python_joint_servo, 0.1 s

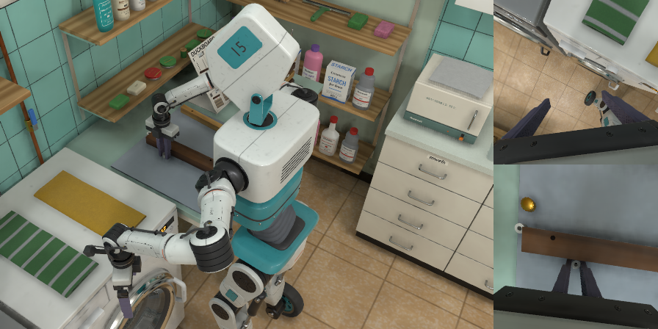R joints 87 10 -112 63 -82 68 137, 547 -70 822, 0 0 -100, -100 -7 0, 21. L joints 55 135 -79 130 100 -64 35, 150 517 947, 0 0 -100, 64 -77 -1, 128. Torso joints 389. Base. Camera -519 990 2254, 38 -60 -71, -82 -57 5
right.servo_j([1.517, 0.177, -1.962, 1.093, -1.424, 1.189, 2.396])
right.gripper.move(0.021)
left.servo_j([0.956, 2.363, -1.373, 2.273, 1.747, -1.113, 0.613])
left.gripper.move(0.128)
torso.move(0.389)
base.move(0.000, 0.000, 0.000)

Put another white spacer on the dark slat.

right.servo_j([1.554, 0.192, -1.948, 1.126, -1.412, 1.218, 2.407])
right.gripper.move(0.000)
